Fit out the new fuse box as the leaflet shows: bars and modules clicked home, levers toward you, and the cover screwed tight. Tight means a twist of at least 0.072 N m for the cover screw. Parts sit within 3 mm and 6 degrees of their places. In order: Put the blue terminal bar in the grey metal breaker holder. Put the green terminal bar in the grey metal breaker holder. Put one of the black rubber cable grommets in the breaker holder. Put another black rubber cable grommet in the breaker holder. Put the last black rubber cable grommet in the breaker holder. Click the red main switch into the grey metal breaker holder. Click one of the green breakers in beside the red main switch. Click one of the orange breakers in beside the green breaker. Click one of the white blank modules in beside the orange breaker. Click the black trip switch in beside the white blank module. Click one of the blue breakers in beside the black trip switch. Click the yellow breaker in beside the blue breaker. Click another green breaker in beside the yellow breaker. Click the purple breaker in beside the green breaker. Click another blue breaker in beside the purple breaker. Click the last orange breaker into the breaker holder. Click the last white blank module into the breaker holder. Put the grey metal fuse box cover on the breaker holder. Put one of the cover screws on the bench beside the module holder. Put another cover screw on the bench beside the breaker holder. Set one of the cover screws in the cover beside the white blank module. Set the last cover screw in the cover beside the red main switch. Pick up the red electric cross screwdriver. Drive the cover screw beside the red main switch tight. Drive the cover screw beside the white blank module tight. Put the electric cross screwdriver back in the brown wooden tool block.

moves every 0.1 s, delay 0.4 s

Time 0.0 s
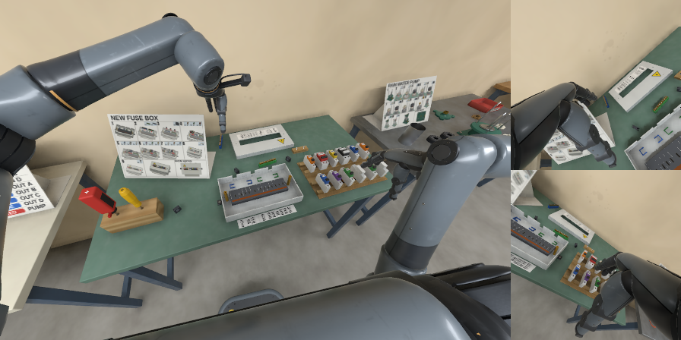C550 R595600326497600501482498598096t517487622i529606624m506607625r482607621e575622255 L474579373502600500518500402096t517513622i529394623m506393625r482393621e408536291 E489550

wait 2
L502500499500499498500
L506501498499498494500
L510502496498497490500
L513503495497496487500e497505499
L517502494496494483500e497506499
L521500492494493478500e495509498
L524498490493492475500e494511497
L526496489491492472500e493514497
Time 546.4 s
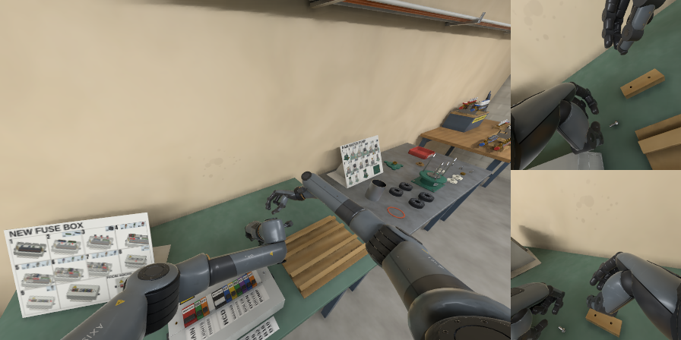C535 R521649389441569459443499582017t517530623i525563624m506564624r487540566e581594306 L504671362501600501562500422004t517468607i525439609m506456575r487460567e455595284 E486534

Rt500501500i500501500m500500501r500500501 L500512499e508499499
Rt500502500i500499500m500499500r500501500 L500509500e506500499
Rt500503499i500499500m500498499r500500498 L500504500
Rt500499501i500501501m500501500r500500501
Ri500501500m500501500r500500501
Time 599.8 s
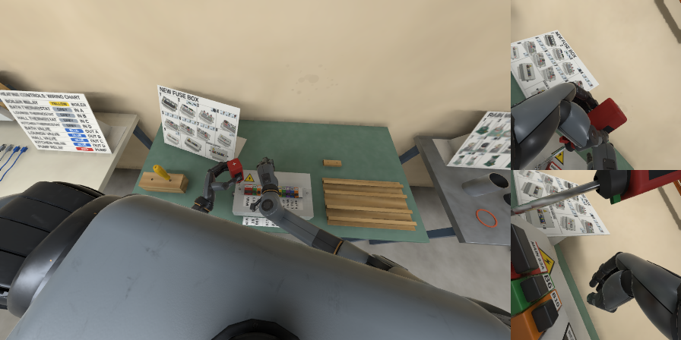C563 R516667338526566571462440570010t517533624i525560624m506560625r487540567e577617238 L482635318589498545545501411036t518483623i526431625m506430625r485430621e387585261 E517563

hold
hold
Lt504459486m500511496
hold
hold
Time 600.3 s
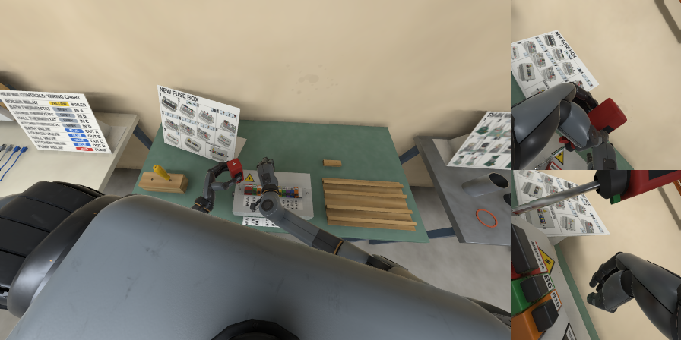C563 R516667338526566571462440570010t517533624i525560624m506560625r487540567e577617238 L482635318589498545545501411036t518483623i526431625m506430625r485430621e387585261 E517563

hold
hold
hold
hold
hold
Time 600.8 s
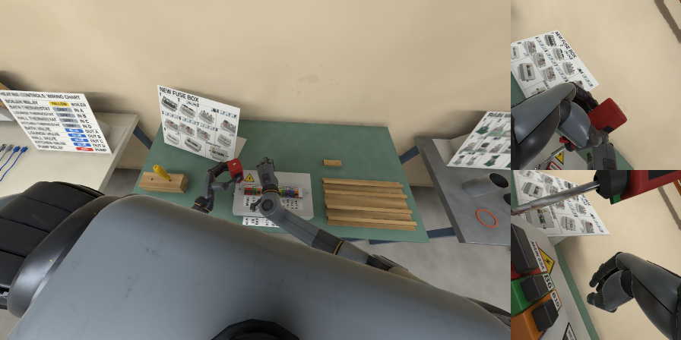C563 R516667338526566571462440570010t517533624i525560624m506560625r487540567e577617238 L482635318589498545545501411036t517483623i526431625m506430625r485430621e387585261 E517563

hold
hold
hold
hold
hold
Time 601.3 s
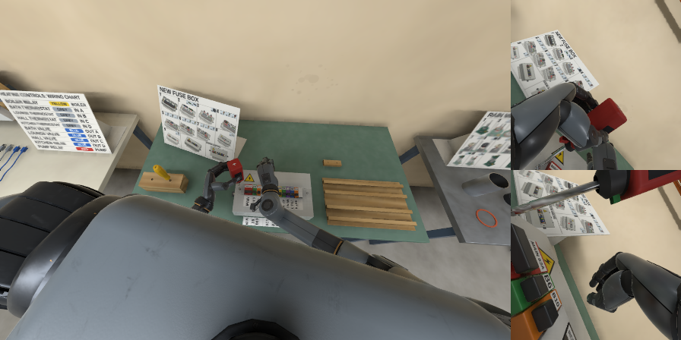C563 R516667338526566571462440570010t517533624i525560624m506560625r487540567e577617238 L482635318589498545545501411036t517483623i526431625m506430625r485430621e387585261 E517563

L500501499
hold
hold
hold
hold
